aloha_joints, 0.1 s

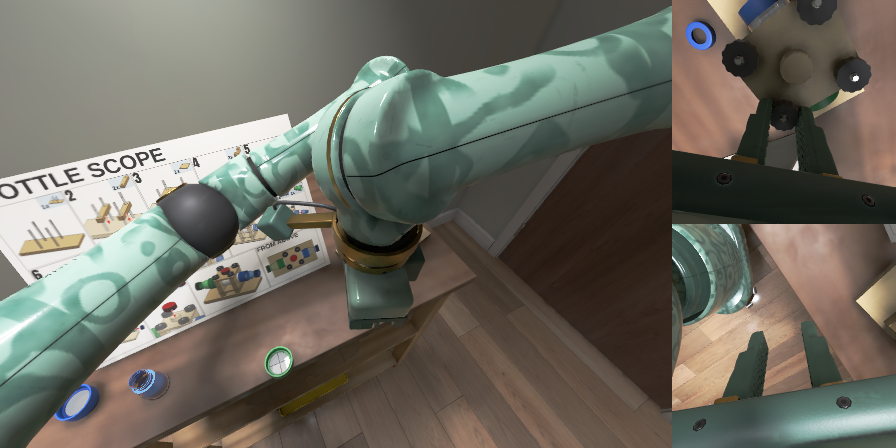R joints 128 16 -95 125 136 -95 38, 352 -20 926, 0 0 -100, 99 11 1, 31. L joints 89 -6 -58 65 116 -145 -157, 573 -44 876, 1 0 -100, -100 9 -1, 23. Torso joints 190. Base. Head 3 48. Camera 215 4 1220, 67 3 -74, 5 -100 0
[1.553, -0.113, -1.010, 1.137, 2.025, -2.532, -2.735, 0.20, 2.229, 0.286, -1.659, 2.185, 2.381, -1.651, 0.669, 0.29, 0.190, 0.000, 0.000, 0.000, 0.052, 0.833]

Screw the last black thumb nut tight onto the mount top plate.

[1.547, -0.118, -1.002, 1.127, 2.025, -2.539, -2.778, 0.00, 2.229, 0.286, -1.659, 2.185, 2.381, -1.651, 0.668, 0.29, 0.190, 0.000, 0.000, 0.000, 0.052, 0.833]
